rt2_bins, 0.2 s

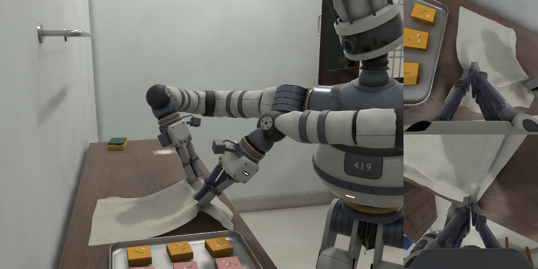R 243 -409 873, -10 41 -91, -46 -83 -33, 2. L 383 -280 873, 28 -60 -75, -61 -72 34, 2. Camera 1150 228 1238, -81 -54 -23, -55 83 -1

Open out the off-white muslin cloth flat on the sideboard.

0 116 138 155 147 109 127 247 118 138 156 128 128 128 244
